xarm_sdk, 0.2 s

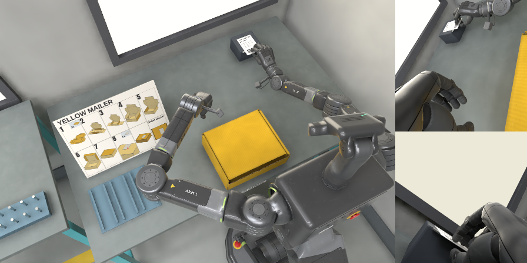R 776 -241 858, 87 -2 -50, 50 -1 87, 10, tips 15 32 124, 21 56 126, 4 59 125, -13 53 122, -27 59 109. L 523 147 948, -1 0 -100, -70 71 0, 30, tips 15 -25 124, 21 -69 125, 4 -69 125, -12 -70 122, -28 -72 109. Base. Camera -122 443 2112, 44 -17 -88, -43 -90 -4
right.set_servo_cartesian([776.0, -240.9, 857.8, 120.0, 0.1, 89.0])
right.set_gripper_position(91)
right.move_thumb(15.0, 32.0, 124.0)
right.move_index(21.3, 55.9, 125.6)
right.move_middle(4.1, 58.7, 125.1)
right.move_ring(-12.7, 53.0, 122.3)
right.move_little(-27.5, 59.4, 109.4)
left.set_servo_cartesian([523.3, 146.8, 947.9, 179.7, -0.2, -135.2])
left.set_gripper_position(262)
left.move_thumb(15.1, -24.8, 124.1)
left.move_index(20.8, -69.4, 125.3)
left.move_middle(4.1, -69.4, 125.1)
left.move_ring(-12.2, -69.8, 121.9)
left.move_little(-27.7, -71.9, 109.5)
base.move(0.0, 0.0, 0.0)

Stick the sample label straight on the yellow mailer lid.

right.set_servo_cartesian([776.1, -240.8, 857.6, 120.0, 0.1, 89.0])
right.set_gripper_position(19)
right.move_thumb(15.0, 36.0, 124.0)
right.move_index(21.3, 49.9, 125.6)
right.move_middle(4.1, 53.7, 125.1)
right.move_ring(-12.6, 51.7, 122.0)
right.move_little(-27.5, 54.4, 109.4)
left.set_gripper_position(265)
left.move_thumb(15.2, -24.5, 124.1)
left.move_index(20.8, -69.6, 125.5)
left.move_middle(4.1, -68.9, 125.2)
left.move_ring(-12.3, -69.8, 121.9)
left.move_little(-27.7, -71.8, 109.5)
base.move(-0.1, 0.1, 0.0)
